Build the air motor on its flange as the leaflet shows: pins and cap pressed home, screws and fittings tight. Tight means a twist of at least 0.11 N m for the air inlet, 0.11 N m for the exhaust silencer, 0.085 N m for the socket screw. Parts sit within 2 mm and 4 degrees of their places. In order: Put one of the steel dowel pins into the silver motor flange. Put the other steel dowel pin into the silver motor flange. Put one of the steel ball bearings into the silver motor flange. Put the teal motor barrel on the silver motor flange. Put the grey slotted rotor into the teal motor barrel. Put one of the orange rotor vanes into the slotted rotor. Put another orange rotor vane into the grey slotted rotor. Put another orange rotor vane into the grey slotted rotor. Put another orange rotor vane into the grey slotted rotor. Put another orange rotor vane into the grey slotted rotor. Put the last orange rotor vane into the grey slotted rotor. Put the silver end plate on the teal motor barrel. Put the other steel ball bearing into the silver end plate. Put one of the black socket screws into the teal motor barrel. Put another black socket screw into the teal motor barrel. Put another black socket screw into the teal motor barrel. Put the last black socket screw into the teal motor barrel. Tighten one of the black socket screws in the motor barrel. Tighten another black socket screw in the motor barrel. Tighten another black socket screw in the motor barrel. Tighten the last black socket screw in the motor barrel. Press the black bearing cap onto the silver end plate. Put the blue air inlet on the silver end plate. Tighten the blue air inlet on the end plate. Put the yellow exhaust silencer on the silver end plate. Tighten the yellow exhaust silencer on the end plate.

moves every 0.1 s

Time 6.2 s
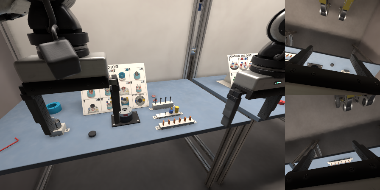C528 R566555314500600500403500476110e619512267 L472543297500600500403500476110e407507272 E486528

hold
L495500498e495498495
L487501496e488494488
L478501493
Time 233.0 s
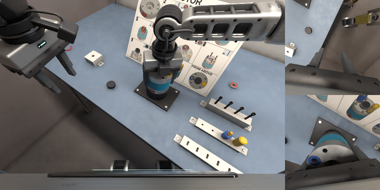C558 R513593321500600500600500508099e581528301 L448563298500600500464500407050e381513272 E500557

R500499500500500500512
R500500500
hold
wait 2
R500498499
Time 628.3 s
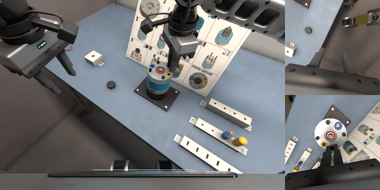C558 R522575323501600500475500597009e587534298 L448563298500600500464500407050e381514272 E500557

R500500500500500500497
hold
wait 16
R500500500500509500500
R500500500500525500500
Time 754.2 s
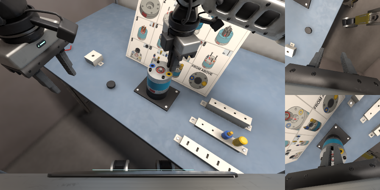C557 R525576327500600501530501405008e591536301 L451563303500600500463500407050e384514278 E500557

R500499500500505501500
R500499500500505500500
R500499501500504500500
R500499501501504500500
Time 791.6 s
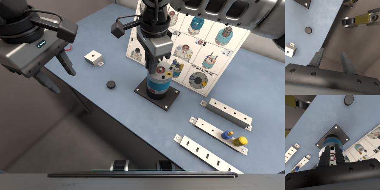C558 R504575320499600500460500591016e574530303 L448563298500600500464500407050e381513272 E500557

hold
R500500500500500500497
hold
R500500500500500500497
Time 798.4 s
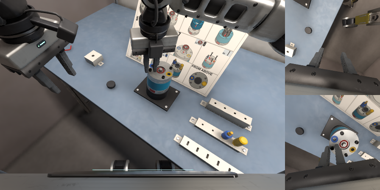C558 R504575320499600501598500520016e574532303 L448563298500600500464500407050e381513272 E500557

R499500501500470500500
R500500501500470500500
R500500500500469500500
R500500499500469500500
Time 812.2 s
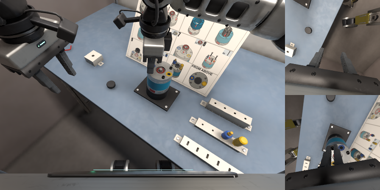C558 R504575320498600500512500599009e575531303 L448563298500600500464500407050e381513272 E500557

R500500500500539500500
R500500500500540500500
R500500500500540500500
R500500500500539500500
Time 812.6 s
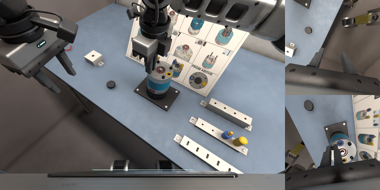C558 R504575320499600501566500575009e574531303 L448563298500600500464500407050e381513272 E500557

R500500500500539500500
R500500500500539500500
R500500500500539500500
R500500500500539500500
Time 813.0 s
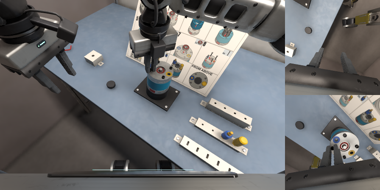C558 R504575320499600502597500525009e574532303 L448563298500600500464500407050e381513272 E500557

R500500500500539500500
R500500500500540501500
R500500500500540501500
R500500500500539500500
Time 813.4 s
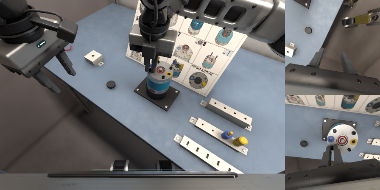C558 R504575320500600502594501466009e574533303 L448563298500600500464500407050e381513272 E500557

R500500500499539500500
R500500500500539500500
R500500500500539500500
R500500500500539500500
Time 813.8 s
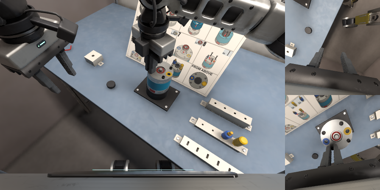C558 R504575320501600501558501419009e573533303 L448563298500600500464500407050e381513272 E500557

R500500500500531500500
R500500500500515500500
hold
hold
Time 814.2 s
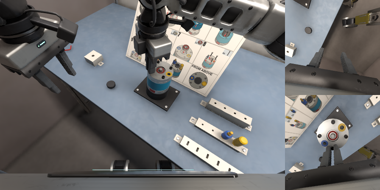C558 R504575320501600501540501409009e573534303 L448563298500600500464500407050e381513272 E500557

R500500500500500500507
hold
hold
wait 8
R500500500500493500500
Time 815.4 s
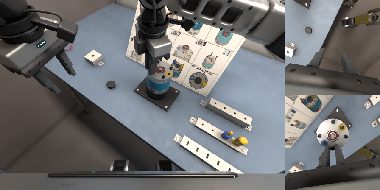C558 R504575320501600501540501408016e573534303 L448563298500600500464500407050e381513272 E500557

R500500500500481500500
R500500500500472500500
R500500500500470500500
R500500500500470500500
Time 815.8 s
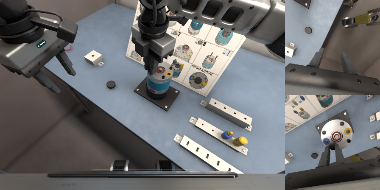C558 R504575320500600501570501429016e573533303 L448563298500600500464500407050e381513272 E500557

R500500500500469500500
R500500500500469500500
R500500500500470500500
R500500500500470500500
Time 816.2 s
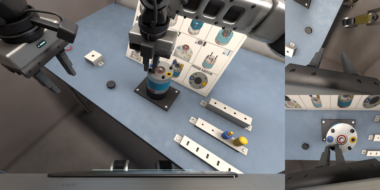C558 R504575320500600502595501468016e574533303 L448563298500600500464500407050e381513272 E500557

R500500500500470500500
R500500500500469500500
R500500500500469500500
R500500500500470500500
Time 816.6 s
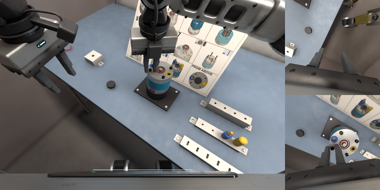C558 R504575320499600501599501514016e574532303 L448563298500600500464500407050e381513272 E500557

R500500501500470500500
R500500501501470500500
R499500500501470500500
R499500499500469500500
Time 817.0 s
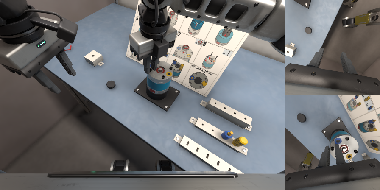C558 R504575320499600502582500557016e574532303 L448563298500600500464500407050e381513272 E500557

R500500500500469500500
R500500500500470500500
R500500500500470500500
R500500500500469500500
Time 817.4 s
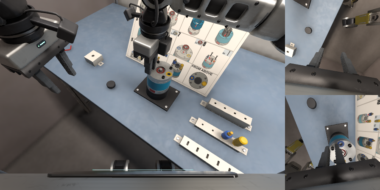C557 R508576324498600501549500587016e578532307 L451563303500600500463500407050e384514278 E500557

R500500500500470500500
R500500499500470500500
R500500499500469500500
R500500500500469500500
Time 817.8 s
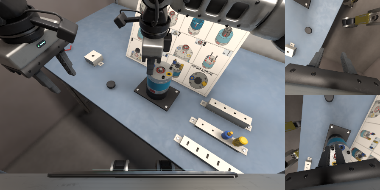C558 R504575319498600500503500600016e575531303 L448563298500600500464500407050e381513272 E500557

R500500500500470500500
R500500500500470500500
R500500500500477500500
R500500500500489500500
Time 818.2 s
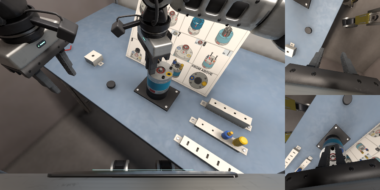C558 R504575320498600499462500593016e575530303 L448563298500600500464500407050e381513272 E500557

hold
hold
hold
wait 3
R500500500500500500496
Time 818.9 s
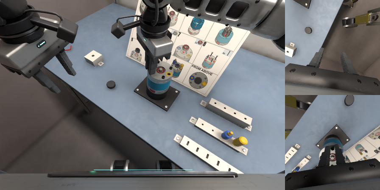C558 R504575320498600499460500592016e575530303 L448563298500600500464500407050e381513272 E500557

hold
R500500500500500500497
hold
R500500500500500500497
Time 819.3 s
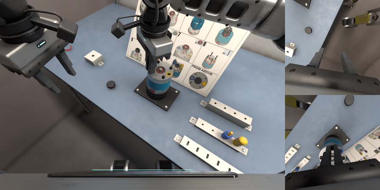C558 R504575320498600499460500592009e575530303 L448563298500600500464500407050e381513272 E500557

hold
hold
hold
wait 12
R500500500500509500500
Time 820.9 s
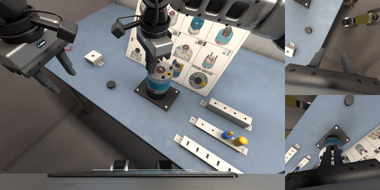C558 R504575320498600499461500592009e574530303 L448563298500600500464500407050e381513272 E500557

R500500500500525500500
R500500500500535500500
R500500500500539500500
R500500500500539500500
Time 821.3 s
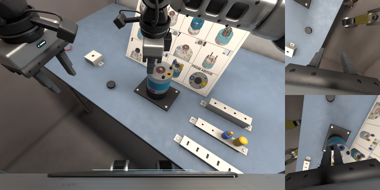C558 R504575320498600500513500599009e575531303 L448563298500600500464500407050e381513272 E500557

R500500500500539500500
R500500500500539500500
R500500500500540500500
R500500500500540500500
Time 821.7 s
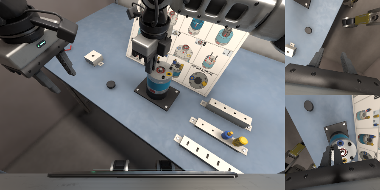C558 R504575320499600501567500574009e574531303 L448563298500600500464500407050e381513272 E500557

R500500500500539500500
R500500500500539500500
R500500500500539500500
R500500500500539501500
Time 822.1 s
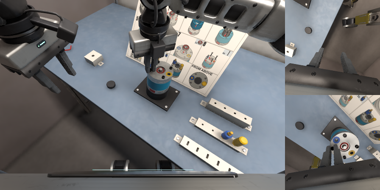C558 R504575320499600502597500524009e574532303 L448563298500600500464500407050e381513272 E500557

R500500500500539501500
R500500500499539500500
R500500500499540500500
R500500500500540500500
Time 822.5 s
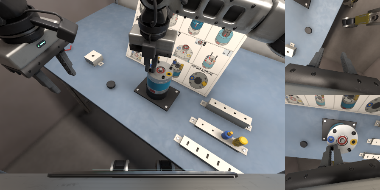C558 R504575320500600501594501465009e574533303 L448563298500600500464500407050e381513272 E500557

R500500500500539500500
R500500500500539500500
R500500500500539500500
R500500500500539500500
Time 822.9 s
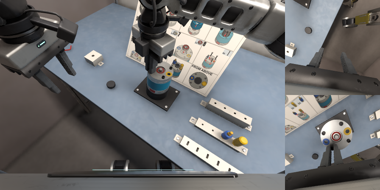C558 R504575320501600501558500419009e573534303 L448563298500600500464500407050e381513272 E500557

R500500500500530500500
R500500500500515500500
hold
hold
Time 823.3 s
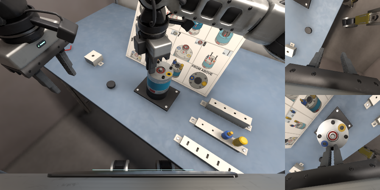C558 R504575320501600501540500408009e573534303 L448563298500600500464500407050e381513272 E500557

R500500500500500500507
hold
hold
hold
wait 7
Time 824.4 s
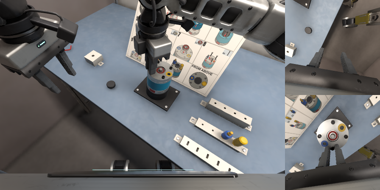C558 R504575320501600501540500408016e573534303 L448563298500600500464500407050e381513272 E500557

R500500500500493500500
R500500500500481500500
R500500500500472500500
R500500500500470500500
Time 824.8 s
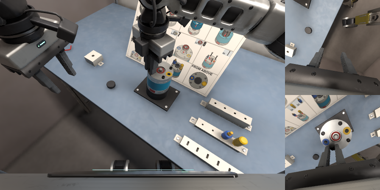C558 R504575320501600501566500425016e573534303 L448563298500600500464500407050e381513272 E500557

R500500500500470500500
R500500500500469500500
R500500500500469500500
R500500500500470500500
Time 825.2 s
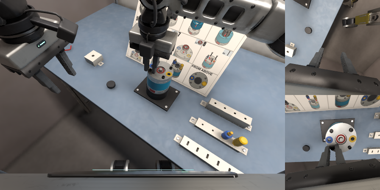C558 R504575320500600502593500462016e573533303 L448563298500600500464500407050e381513272 E500557

R500500500500470500500
R499500500500470500500
R499500500500469500500
R499500500500469500500
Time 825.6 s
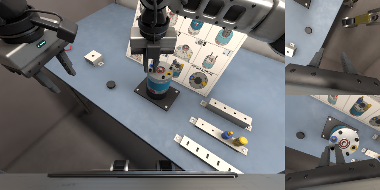C558 R504575320500600502600500508016e574532303 L448563298500600500464500407050e381513272 E500557

R500500500500470500500
R500500500500470500500
R500500500500470500500
R500500500501470500500
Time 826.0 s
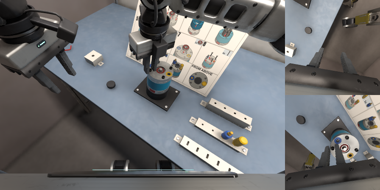C558 R504575320499600501586500551016e574532303 L448563298500600500464500407050e381513272 E500557

R500500500501469500500
R500500500500469500500
R500500500500470500500
R501500501500470500500
